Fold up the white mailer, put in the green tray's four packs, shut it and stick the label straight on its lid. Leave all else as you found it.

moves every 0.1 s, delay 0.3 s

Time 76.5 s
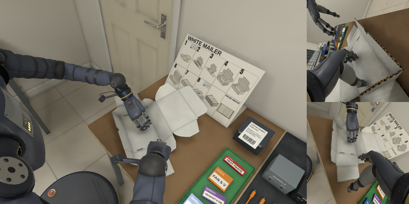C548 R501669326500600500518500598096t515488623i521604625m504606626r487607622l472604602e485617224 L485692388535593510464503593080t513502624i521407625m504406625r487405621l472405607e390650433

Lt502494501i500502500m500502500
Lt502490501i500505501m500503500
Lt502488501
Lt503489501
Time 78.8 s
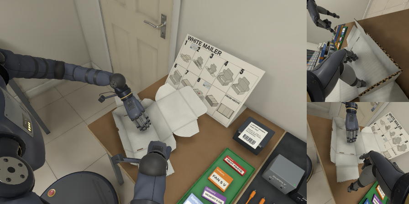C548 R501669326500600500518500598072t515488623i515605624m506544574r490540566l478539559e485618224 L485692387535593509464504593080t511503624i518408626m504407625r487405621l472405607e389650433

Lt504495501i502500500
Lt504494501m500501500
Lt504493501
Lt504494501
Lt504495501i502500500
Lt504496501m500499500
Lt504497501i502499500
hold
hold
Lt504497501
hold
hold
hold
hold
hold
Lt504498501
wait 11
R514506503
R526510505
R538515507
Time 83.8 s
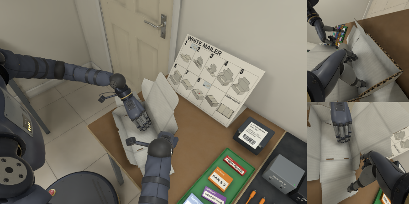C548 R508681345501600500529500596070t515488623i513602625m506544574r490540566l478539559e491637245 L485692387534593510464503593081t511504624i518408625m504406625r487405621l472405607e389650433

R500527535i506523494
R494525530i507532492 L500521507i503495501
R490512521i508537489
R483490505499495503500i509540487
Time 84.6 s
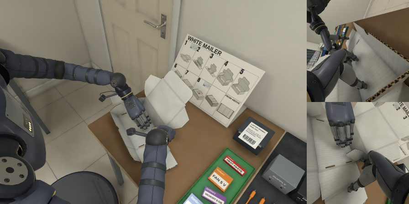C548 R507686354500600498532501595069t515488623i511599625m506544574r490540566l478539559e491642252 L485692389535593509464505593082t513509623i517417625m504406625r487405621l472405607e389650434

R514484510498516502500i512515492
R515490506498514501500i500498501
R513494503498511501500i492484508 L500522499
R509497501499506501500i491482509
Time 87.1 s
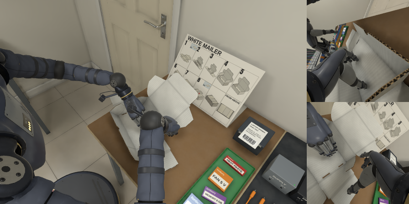C548 R511672355496600495562507578096t513476618i518618617m504560604r489544588l479537572e494641260 L485692389535593509464505593082t512508623i517416626m504406625r487405621l472405607e389650434

Rt500498497r501519493l497537482
Rt500499499r500509495l501510490
R502502501499501501500t500501500m500500501r500506497l502504495
R499502503499505501500t500504503i500498502m500498501
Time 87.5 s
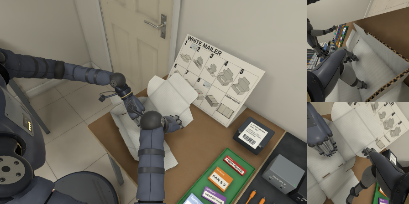C548 R511672355496600495562507578096t515464607i521629607m504629609r488623609l467620589e495641260 L485692389535593509464505593082t512508623i517416626m504406625r487405621l472405607e389650434

R495501505499510502500t500504504i500496504m500496503r500498502l500501499
R490501507498514502500t500504504i500497502m500498501
R487501508497517503500t500499500i500499501l501498502
R486501509497518503500t500503503i500498502m500498502r500497503
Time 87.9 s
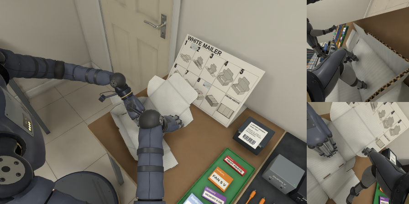C548 R509672356494600494567508573096t515467609i521628609m504628610r488629606l470622588e494642263 L485692389535593509464505593082t512508623i517416626m504406625r487405621l472405607e389650434

R488502508497516503500t500508505i500494504m500497502r500497503e499505522
R492507503498509502500t500502502i500497503m500497504
R495511499t500504502i500497502m500499501
R496515496t500495497i500501500
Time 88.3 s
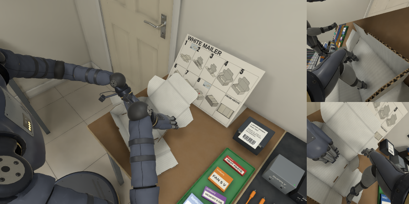C548 R503671359489599493581513557096t515469611i521625611m504626612r488626609l471620589e494645270 L485692389535593509464505593082t512508623i517416626m504406625r487405621l472405607e389650434

R495513496t500501500i500498501m500498501
R490510494t500496498i500501500m500499501
R486506492t500501500i500499500m500499500
R483507490t500505503i500497501m500496501
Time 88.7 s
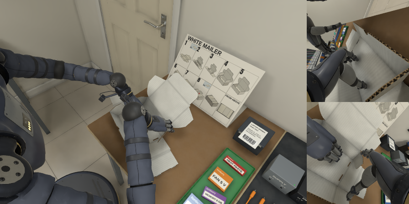C548 R499676358488599492584514552096t515471612i521622614m504624614r488624611l471620590e492648271 L485692389535593509464505593082t512508623i517416626m504406625r487405621l472405607e389650434

R485510491500500500500t500500501i501501499m501497502
R490514494503501496500t500499500m501496503
R495516497505502491500
R498518500507502488500i500501500m501496503
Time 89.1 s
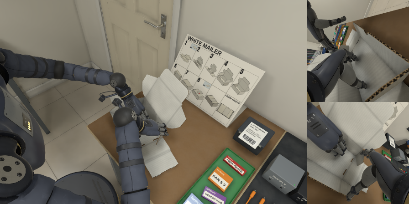C548 R492677354490599494585511552096t515474614i521620614m503626612r488624611l471620590e490650268 L485692389535593509464505593082t512508623i517416626m504406625r487405621l472405607e389650433

R500518503506504489500m501496503
R501514507503510494500
R502510512500515499500m501495503
R502508514499517501500e492514533
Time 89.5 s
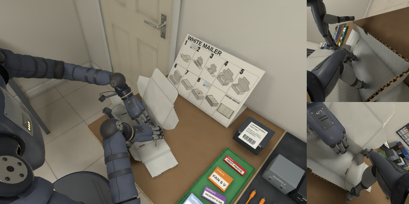C548 R490681354509600504587490548096t515471613i521623613m504625613r488624611l471620590e485654263 L485692389535593509464505593082t512508623i517416626m504406625r487405621l472405607e389650433

R502508514499518502500m501494503e492512535
R502508514499519502500t502500500m501493503
R502508514499519502500
R502507516499518502500m501492504e476516534
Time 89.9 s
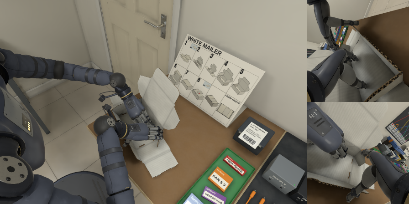C548 R490682358514599504596486526096t514470612i521623613m504626613r488624611l471620590e481659275 L485692389535593509464505593082t512508623i517416626m504406625r487405621l472405607e389650434

R503508514499517502500t502501501e451528532 L499518499
R502509510499514502500e448527527 L499507499
R501509506498510502500t502502501m502492504e461517519 L498492498
R502508504499505503500e480507511 L498470497t503494501
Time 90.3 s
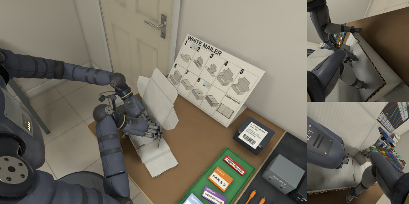C548 R490682364516599501599484500096t515469612i521623613m503625613r488624611l471620590e470667289 L485692389535593509464505593082t512508623i517416626m504406625r487405621l472405607e389650434

Rm502490504 L497452501500500501500t501490501i501505500m500504500r500503500l500501501
R501507500m502489505 L490453511497498504500t501479501i500513500m500507500
Rt501503502m502488505 L484463523493496507500t500498500i500502500m500504500r500505500l500504502
Rt500503502 L478477536490494510500t500501499i500501500m500504500r500505500l500505502
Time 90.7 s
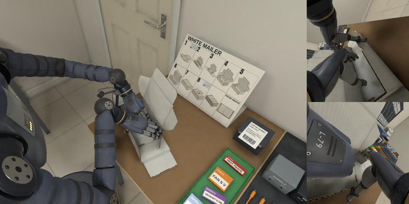C548 R490683365516599499598484490096t516469612i521623613m503626613r488624611l471620590e460671294 L484681388533594509464503593077t515499625i521408626m504407625r487406621l472406607e390646437

Rt500504502 L474488544489493512500t500503499i500503500m500505500r500510500l500508501
Rm503489505 L473493547488493513500t500494499i500502499r500505500l500505500
Rt500503502 L474497547489494511500t500493500i500503500m500505500r500505500l500503500
Rt500503502m503489505 L476508546491495508500t500496500i500504500m500505500r500505500l500504500
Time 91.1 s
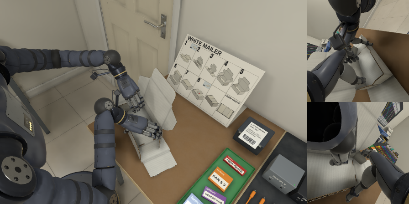C548 R490683365516599499598484490096t516470612i521623613m503624613r488624611l471620590e460671294 L474670401520598500456509589064t515493625i521414626m504414625r487413621l472412610e382640444

L478520544493497505500t500497500i500505500m500505500
Rt499502501 L480530542494498502500i500504500
Rt499501500 L483533538496499499500t500493499i500502499
L487529530498500499500t500501500i500501500
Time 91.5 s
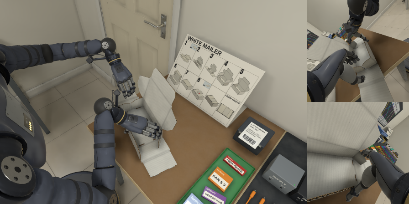C548 R490683365516599499598484490096t516471613i521623613m503624614r488624611l471620590e460671294 L464671418509599488449515584053t515487625i521419626m504419625r487419621l472417609e374637447

Rm504489505 L491521521499500499500t500501500
Rt500502501 L497511511t500502500
Rt500501501 L500504504
hold
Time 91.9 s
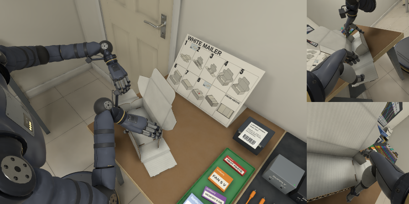C548 R490683365517599499598483489096t515469612i521623613m503624614r488624611l471620590e460671294 L457682432511598483448520583047t515484624i521422625m504422625r488421621l472419609e366638446

Rt500501500
hold
Rt500501500
Rt501501501m503491504 L501501500
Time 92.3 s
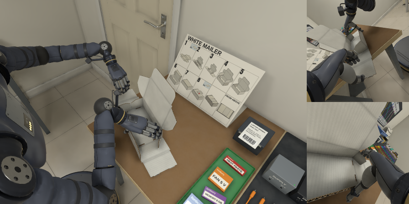C548 R490683365517599499598483489096t515469612i521623613m504623614r488624611l471620590e460671295 L456684434511598483448521583048t515485624i521422626m504422625r488421621l472419609e366639446

Rt501502502i500497502m501497502r500493505l501494505
Rt501505503i500495502m500497501
Rm500497501
Rt501505503i500497502l500499502
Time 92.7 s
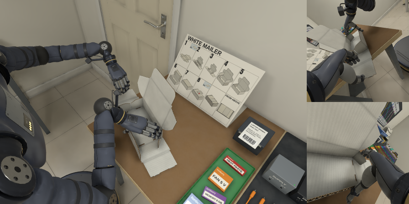C548 R490683365517599499598483489096t515468611i521622614m504624614r488622612l471618591e460671294 L456684433511598483448521583048t515485624i521422626m504422625r488421621l472419609e365639446

Ri500499501
hold
hold
hold
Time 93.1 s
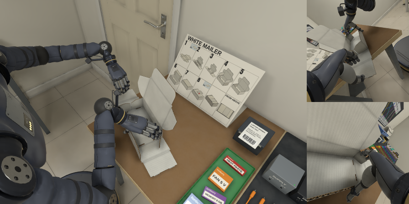C548 R490683366516599499598484490096t514470612i521618616m503627612r488617616l472614595e460671294 L456684434511598483448521583048t515485624i521422626m504422625r488421621l472419609e365639446

Li500499500
Lt500505501i499494501m500508496r500504499
Lt500514501i497484501m501526482r500518491l502512499
Lt500522500i495478499m502533463r502537469l505532487
Lt500522498i495481497m502524458r503533453l506540466
Li497489497m501508473r502518461l504527455
